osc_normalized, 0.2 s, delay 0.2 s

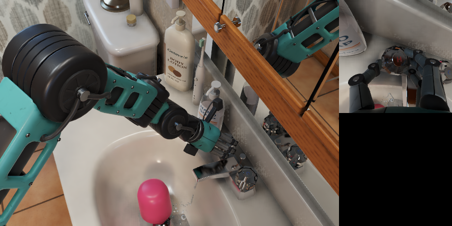R 171 -605 59, -9 -66 -75, -91 -25 33, 43, tips 0 -28 121, 19 22 123, 0 30 123, -19 15 123. Camera -190 -292 779, 56 -25 -79, -41 -91 1

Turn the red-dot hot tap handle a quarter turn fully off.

[0.008, -0.001, 0.000, 0.002, 0.003, -0.247, 0.46, 0.000, 0.000, 0.000, 0.000, 0.000, 0.000, 0.000, 0.000, 0.000, 0.000, 0.000, 0.000]
